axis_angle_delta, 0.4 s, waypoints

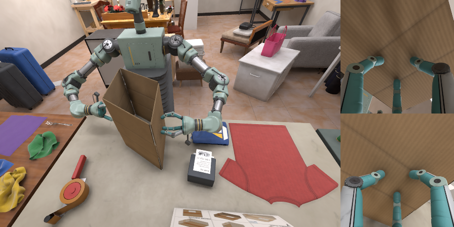R 443 -96 991, -6 100 0, 99 6 9, 61, tips 0 -39 147, 33 19 146, -34 19 146. L 559 181 990, 6 -100 0, 99 6 9, 65, tips 0 39 147, 35 -21 147, -36 -21 147. Base. Camera 1032 293 1561, -70 -11 -71, -9 99 -7

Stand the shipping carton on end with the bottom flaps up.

right position: -1.6 0.7 0.1; rotation: -0.01 0.12 0.99 0.5; gripper: 6.5; thumb: 0.0 -0.1 0.0; index: 0.4 0.3 0.1; middle: -0.1 0.2 0.0
left position: 0.7 -0.7 0.1; rotation: 0.29 -0.05 0.96 0.4; gripper: 6.7; thumb: 0.0 0.0 0.0; index: 0.0 0.1 0.0; middle: -0.1 -0.1 0.0
base: 0.0 -0.1 0.0
